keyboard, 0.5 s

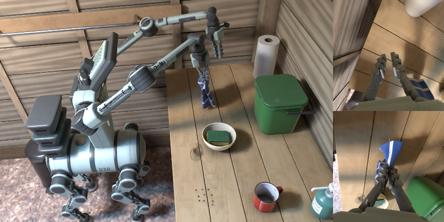R 129 950 1249, 19 98 2, 98 -19 10, 3. L 222 947 1478, 19 98 0, 66 -12 -74, 16. Camera 1935, -5 67 74, 100 7 0

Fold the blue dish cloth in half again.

R> a25 f30 s1 l1 x1
